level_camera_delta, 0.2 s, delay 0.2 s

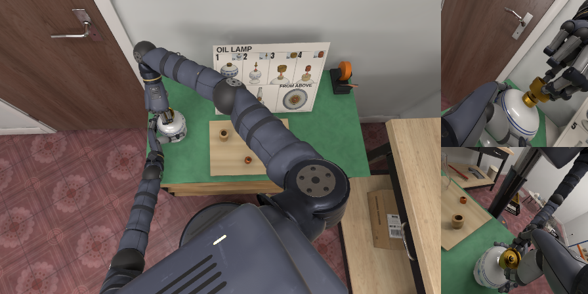R -192 850 388, 0 100 -3, 17 -3 -98, 41, tips 15 18 124, 24 74 125, 7 75 126, -10 43 56, -22 42 51. L -198 946 382, 63 26 73, 76 0 -65, 96, tips 16 18 119, 22 -107 123, 4 -109 123, -12 -106 122, -28 -104 103. Base. Camera 1753, 0 96 29, 100 0 0

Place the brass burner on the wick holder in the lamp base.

R500517500500500500485t502524495i499488498m500488497r500500500l500500500 L500500501500500500500t499497501i499504501m500500500r500500500l500499499 B500500500
